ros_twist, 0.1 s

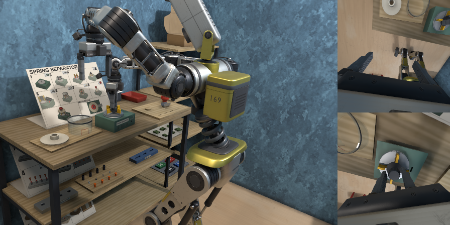R 497 76 119, 0 0 -100, 54 -84 0, 39. L 321 326 332, 0 0 -100, 0 -100 0, 110. Base. Camera -536 1004 573, 56 -76 -33, -79 -61 8

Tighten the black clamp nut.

right_twist: {linear: {x: 0.000, y: 0.000, z: 0.000}, angular: {x: 0.00, y: 0.00, z: 0.00}}
right_gripper: {position: 0.039}
left_twist: {linear: {x: 0.000, y: 0.000, z: 0.000}, angular: {x: 0.00, y: 0.00, z: 0.00}}
left_gripper: {position: 0.110}
cmd_vel: {linear: {x: 0.000, y: 0.000}, angular: {z: 0.00}}
